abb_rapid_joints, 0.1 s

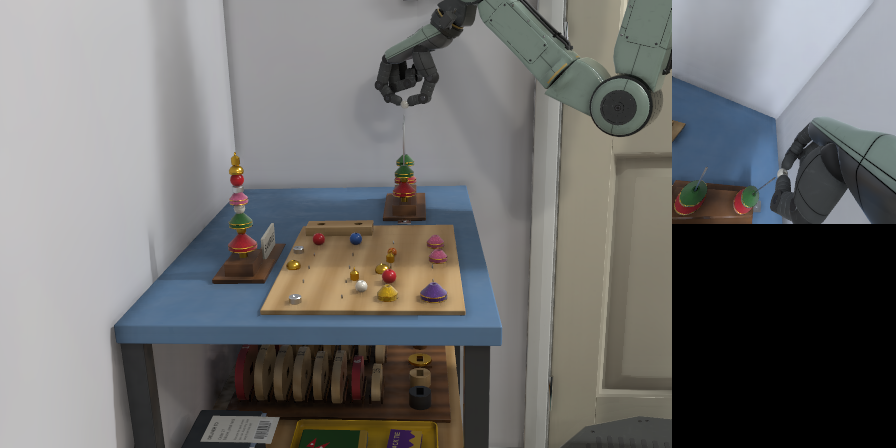R joints 19 6 127 3 -92 -3, 552 -132 952, 6 -1 -100, 96 -26 7, 3, tips 22 40 128, 25 69 130, 8 54 77, -13 52 68. Torso joints 655. Base. Camera 276 1308 1155, 27 -92 -29, -96 -27 -4
MoveAbsJ [19.1,5.7,127.3,2.7,-92.3,-2.8], vmax, fine, tool0;
g_MoveTo 2.8;
Set_thumb [22.2,39.7,128.4];
Set_index [24.6,69.3,130.3];
Set_middle [8.4,53.8,76.7];
Set_ring [-13.5,51.8,68.4];
Set_torso [654.8];
Set_base [0.0,0.0,0.0];

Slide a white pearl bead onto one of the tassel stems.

MoveAbsJ [18.7,5.4,127.1,2.5,-91.7,-2.6], vmax, fine, tool0;
g_MoveTo 0.0;
Set_thumb [23.2,42.8,126.5];
Set_index [25.3,65.7,128.6];
Set_middle [8.4,53.9,76.7];
Set_base [0.1,0.0,0.0];
